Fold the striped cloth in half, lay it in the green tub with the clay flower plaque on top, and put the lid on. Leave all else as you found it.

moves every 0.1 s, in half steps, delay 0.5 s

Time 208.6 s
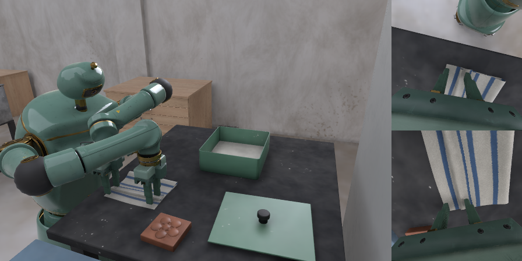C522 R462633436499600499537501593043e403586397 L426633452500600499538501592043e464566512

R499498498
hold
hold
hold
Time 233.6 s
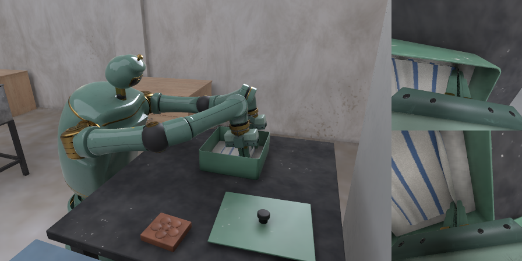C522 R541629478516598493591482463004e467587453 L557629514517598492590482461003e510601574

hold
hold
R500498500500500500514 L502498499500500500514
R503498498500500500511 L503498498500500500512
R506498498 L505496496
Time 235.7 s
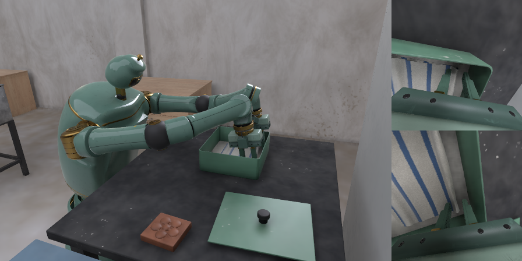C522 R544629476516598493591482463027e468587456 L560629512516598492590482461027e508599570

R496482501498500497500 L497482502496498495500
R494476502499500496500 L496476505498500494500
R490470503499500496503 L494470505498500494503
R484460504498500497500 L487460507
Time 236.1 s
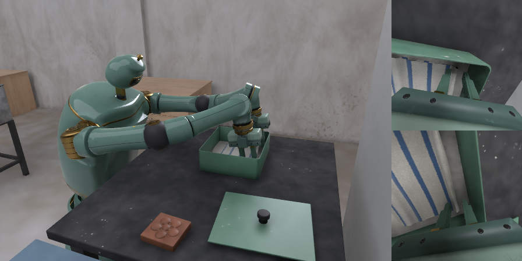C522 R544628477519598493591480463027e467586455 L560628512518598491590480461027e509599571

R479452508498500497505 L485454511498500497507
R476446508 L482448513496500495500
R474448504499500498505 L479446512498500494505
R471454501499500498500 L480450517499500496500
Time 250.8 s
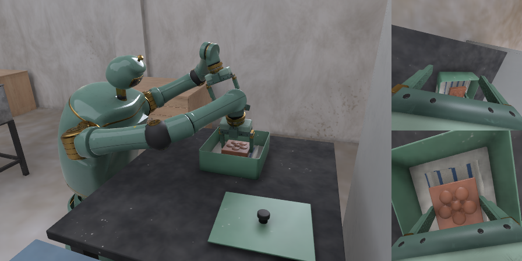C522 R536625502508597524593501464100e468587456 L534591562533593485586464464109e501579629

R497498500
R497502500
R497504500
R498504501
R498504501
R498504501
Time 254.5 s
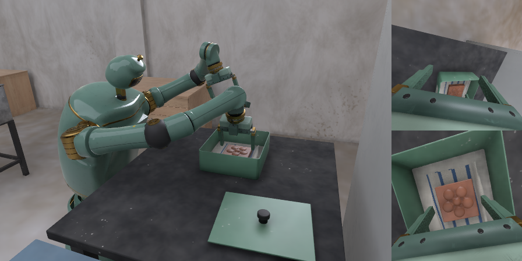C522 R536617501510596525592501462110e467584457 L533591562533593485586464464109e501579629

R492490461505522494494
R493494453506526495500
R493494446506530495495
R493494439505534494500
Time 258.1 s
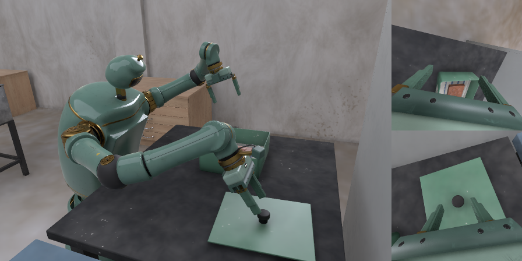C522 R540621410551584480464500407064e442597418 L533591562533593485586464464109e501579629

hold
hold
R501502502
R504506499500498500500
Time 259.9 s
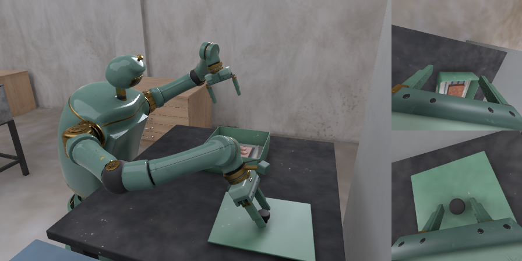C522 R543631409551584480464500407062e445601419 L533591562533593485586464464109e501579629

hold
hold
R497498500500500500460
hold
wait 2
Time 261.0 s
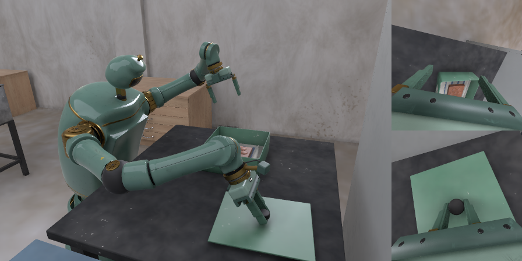C522 R543631409551584480464500407033e445601419 L533591562533593485586464464109e501579629

R498484501
R496480501
R496478501
R494474502
R494470505
R493464507500498500500
R494460509500496500500
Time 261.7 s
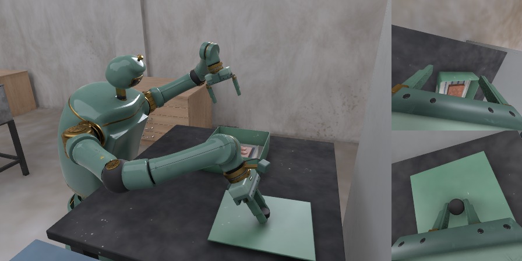C522 R543628409551584481464500407033e445600420 L533591562533593485586464464109e501579629

R492456513500494500500
R491452519500492500500
R489450523500488500500
R489454525500486500500
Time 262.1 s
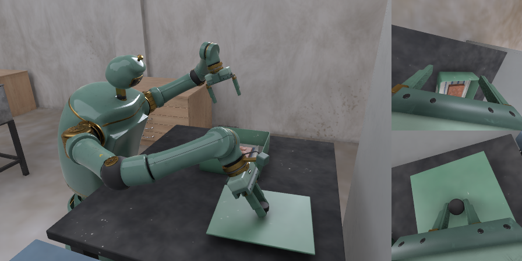C522 R542623409551584481464500407033e444597419 L533591562533593485586464464109e501579629

R489460525499484498500
R488470528500484500500
R489476533500484500500
R490484537500482500500
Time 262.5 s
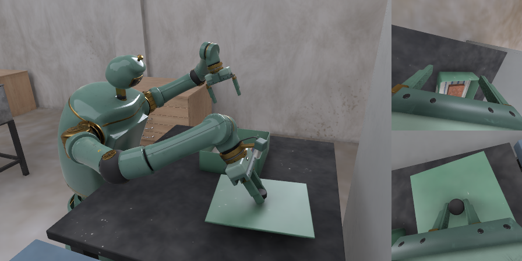C522 R540612414552584485471500404033e444592420 L533591562533593485586464464109e501579629

R490488541500478500500
R492490547500476500500
R494490553500476500500
R496490560502474499500
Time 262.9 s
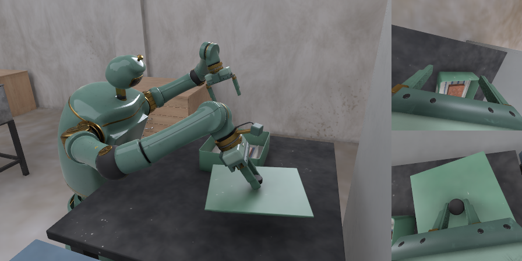C522 R538607419553584490482500402033e442589419 L533591562533593485586464464109e501579629

R496490562502472499500
R497490564500470500500
R497492568500470500500
R499492570500470500500
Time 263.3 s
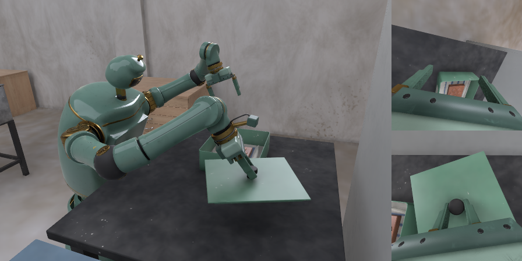C522 R536606429554584499498500400033e442589419 L533591562533593485586464464109e501579629

R497494568500470500500e518508514
R497494568500470500500
R498496566500472500500
R498496563502472499500
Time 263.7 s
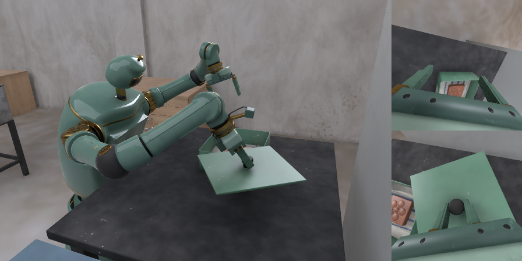C522 R536604444553584512523500403033e444589420 L533591562533593485586464464109e501579629

R496496560502474499500
R498496558500474500500
R499496560500472500500
R498498563500472500500
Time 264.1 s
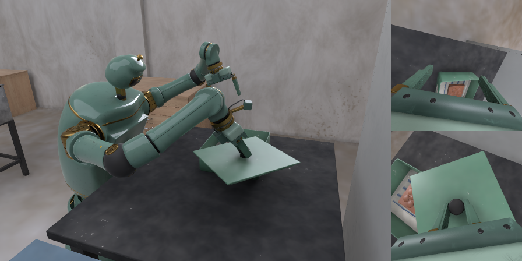C522 R535604457549584522541500409033e448590423 L533591562533593485586464464109e501579629

R498500563500472500500
R500498562500472500500
R500496559502474499500
R499496560502474499500
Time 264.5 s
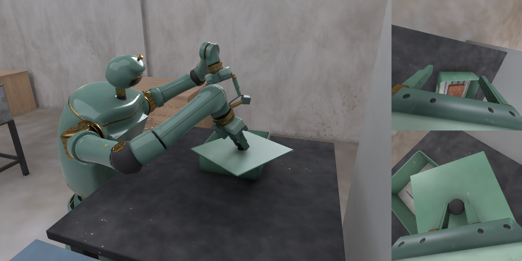C522 R535603469543584532559500419033e451590427 L533591562533593485586464464109e501579629

R499498557500476500500
R500498552499478498500
R501500546499480498500
R500500542500484500500
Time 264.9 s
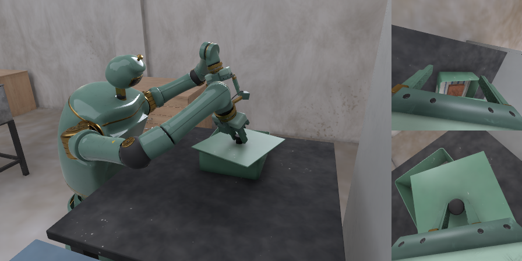C522 R535604484535584541575501434033e456589433 L533591562533593485586464464109e501579629

R498500536502486499500
R498500528502490499500
R498504521500492500500
R497506517500494500500
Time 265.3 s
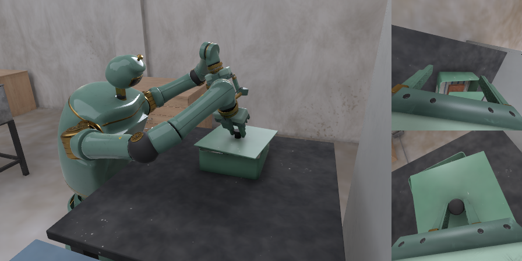C522 R535604493529584545584500446033e461588440 L533591562533593485586464464109e501579629

R498508514500496500500
R498506511500496500500
R499506508
R499504506
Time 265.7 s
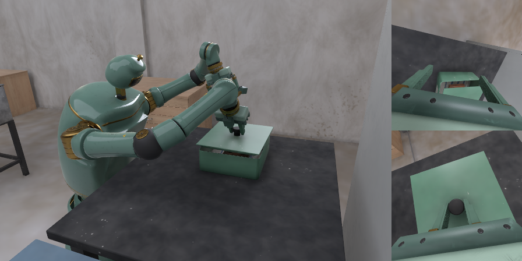C522 R535606500524584548589500454033e463588443 L533591562533593485586464464109e501579629

R497502502
R498500501
hold
R498498501500498500500
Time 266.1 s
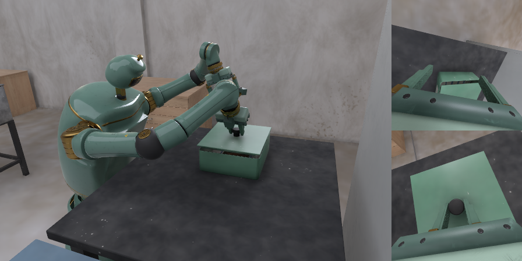C522 R535608502523584549590500456033e464589445 L533591562533593485586464464109e501579629

hold
hold
hold
R498500501
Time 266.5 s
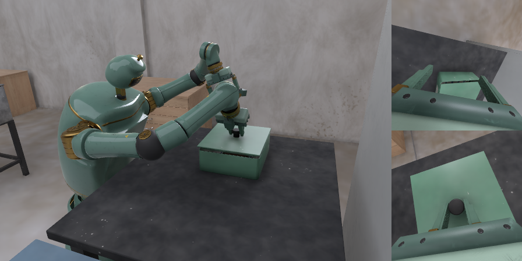C522 R536608503523584549590501456033e464590445 L533591562533593485586464464109e501579629

R498504501
R497506500
R497504500
R497502500
R498502501
R499504498
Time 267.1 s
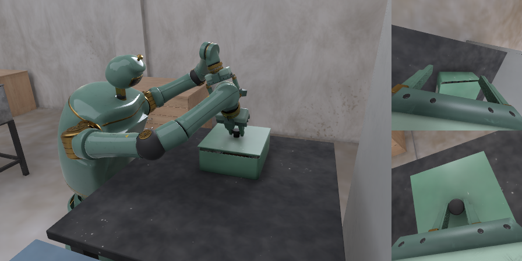C522 R535609503523584549590501457033e464590445 L533591562533593485586464464109e501579629

hold
R497502500
R497502500
R497502500
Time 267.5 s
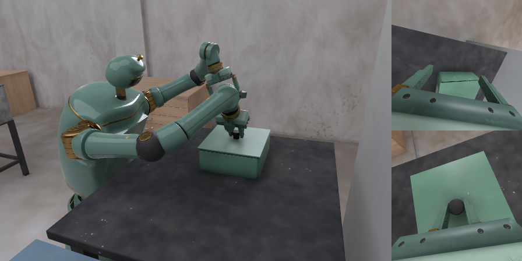C522 R535610503523584549590501457033e464591444 L533591562533593485586464464109e501579629

R497502500
R497502500
R497504500
R497506500
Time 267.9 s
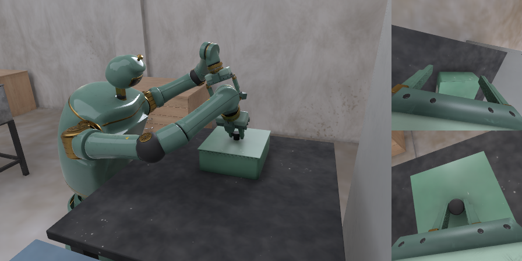C522 R535611503523584549590501457033e464592444 L533591562533593485586464464109e501579629

R497498500500500500500
hold
hold
hold
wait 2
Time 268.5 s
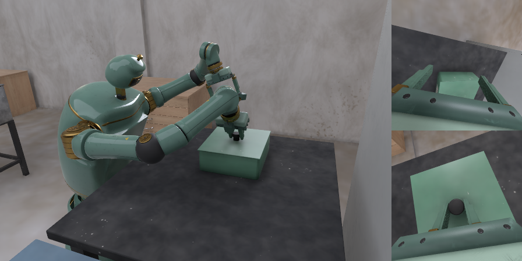C522 R535612503523584549590500457033e464593444 L533591562533593485586464464109e501579629

R497498500500500500532
hold
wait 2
R500496500
R499492498
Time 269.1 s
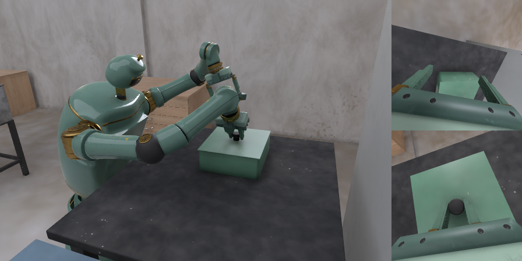C522 R535612503523584549590500457037e464593444 L533591562533593485586464464109e501579629

R498484494
R497474490
R492466486
R487460482
R482456478498500501505
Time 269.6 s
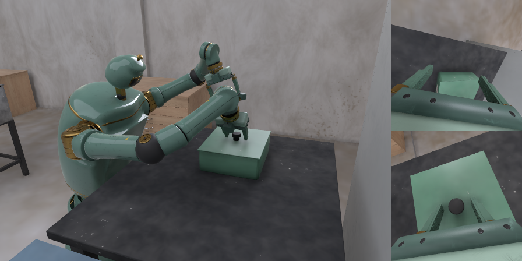C522 R535611503523584549590500456065e463592444 L533591562533593485586464464109e501579629

R477456475
R470460472497500502506
R465464471495500504500
R462468471492500503510
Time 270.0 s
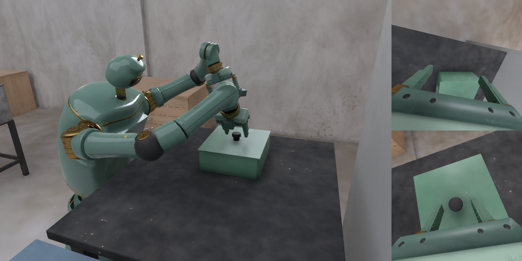C522 R535606500524584549590500456065e462588443 L533591562533593485586464464109e501579629

R461472469492498503500
R459476468494498505504
R458482466494500505500
R457484467494500505504
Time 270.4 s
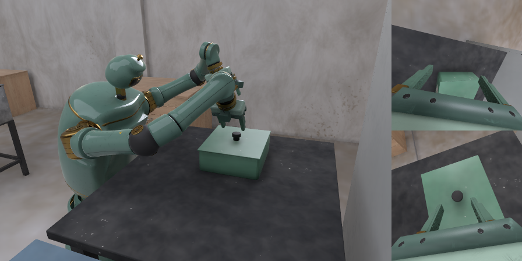C522 R530597494523585547590500456065e459582439 L533591562533593485586464464109e501579629

R454486467494500505500
R453488465491500504504
R453490465491500504500
R457490467494500505500
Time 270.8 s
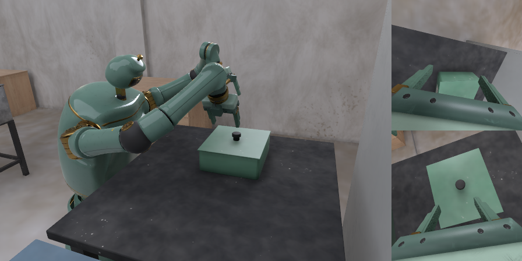C522 R521592488520588543590500457079e453578434 L533591562533593485586464464109e501579629

R462494471494500505500
R470498479495500504503
R479498488497500502500
R487498492
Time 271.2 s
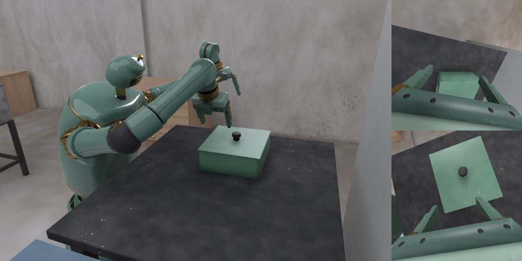C522 R511589479518591537590500456087e447575428 L533591562533593485586464464109e501579629

hold
hold
hold
hold
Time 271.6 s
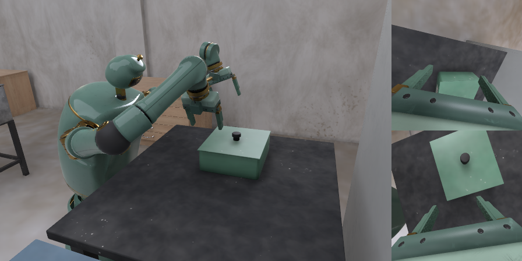C522 R505588474516593534590501456090e442574424 L533591562533593485586464464109e501579629

hold
hold
hold
hold
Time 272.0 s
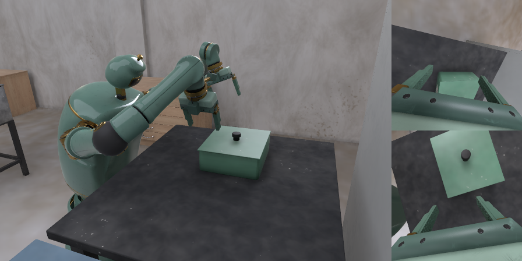C522 R504588474516593534590501456090e442574424 L533591562533593485586464464109e501579629

hold
hold
hold
hold
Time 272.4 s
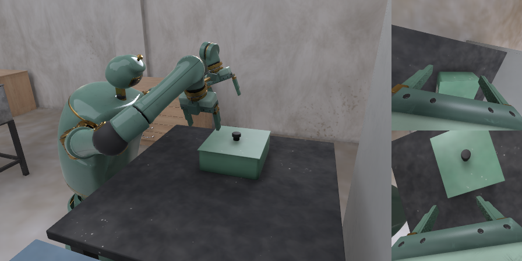C522 R504588474516593534590501456090e442574424 L533591562533593485586464464109e501579629

hold
hold
hold
hold
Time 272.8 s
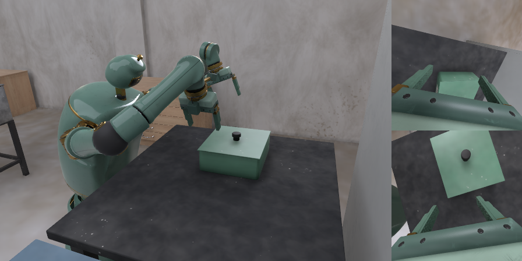C522 R504588474516593534590501456090e442574424 L533591562533593485586464464109e501579629

done
